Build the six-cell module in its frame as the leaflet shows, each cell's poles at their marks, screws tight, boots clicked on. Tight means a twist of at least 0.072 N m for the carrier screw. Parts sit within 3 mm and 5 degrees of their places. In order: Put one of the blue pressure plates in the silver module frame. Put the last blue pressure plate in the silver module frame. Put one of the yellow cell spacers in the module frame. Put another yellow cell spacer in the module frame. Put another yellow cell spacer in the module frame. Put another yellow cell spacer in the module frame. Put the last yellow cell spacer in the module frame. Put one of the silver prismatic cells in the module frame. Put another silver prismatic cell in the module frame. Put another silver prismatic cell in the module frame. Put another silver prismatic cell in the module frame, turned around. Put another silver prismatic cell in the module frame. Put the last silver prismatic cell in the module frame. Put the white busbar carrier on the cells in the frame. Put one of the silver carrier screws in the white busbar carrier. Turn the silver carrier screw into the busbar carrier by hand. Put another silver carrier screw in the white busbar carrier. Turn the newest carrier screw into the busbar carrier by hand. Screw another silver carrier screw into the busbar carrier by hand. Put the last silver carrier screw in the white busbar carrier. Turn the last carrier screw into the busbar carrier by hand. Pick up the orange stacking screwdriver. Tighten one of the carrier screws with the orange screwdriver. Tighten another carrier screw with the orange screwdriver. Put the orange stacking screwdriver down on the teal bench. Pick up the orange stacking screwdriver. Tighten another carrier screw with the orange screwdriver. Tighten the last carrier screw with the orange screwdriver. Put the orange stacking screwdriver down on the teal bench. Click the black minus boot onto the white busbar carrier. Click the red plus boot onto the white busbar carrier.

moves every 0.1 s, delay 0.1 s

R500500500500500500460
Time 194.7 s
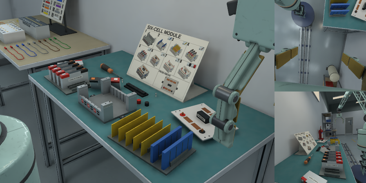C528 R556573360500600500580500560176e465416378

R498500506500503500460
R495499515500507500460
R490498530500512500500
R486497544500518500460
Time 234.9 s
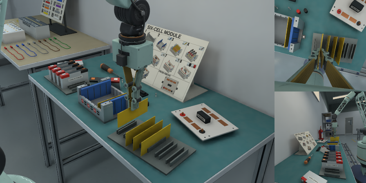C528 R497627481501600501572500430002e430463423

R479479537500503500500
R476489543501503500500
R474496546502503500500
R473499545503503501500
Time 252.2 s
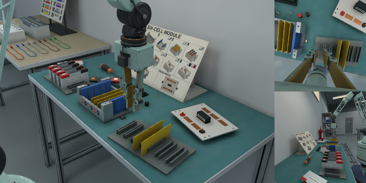C528 R501635481499600502570502429024e439466426

R528506458497498499500
R521511470497499498500
R512514483
R504511493
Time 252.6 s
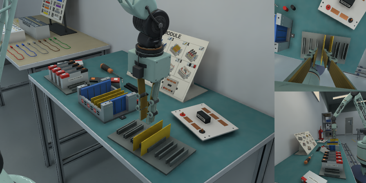C528 R511638466499600502572503430024e445467422

hold
hold
hold
R501508500
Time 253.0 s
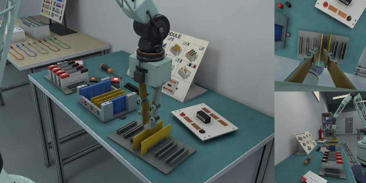C528 R512640465500600501572500430024e445467423

R501515500
R501517501
R500513500500499500500
R500507500
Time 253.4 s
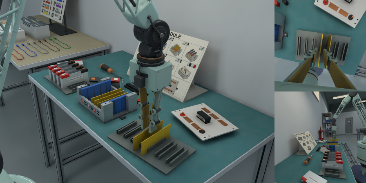C528 R512645465500600500572500430024e450469426

R500503500
hold
R500500500500500500476
hold
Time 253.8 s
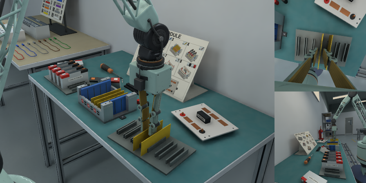C528 R512647465500600500572500431024e450470426

hold
hold
hold
hold
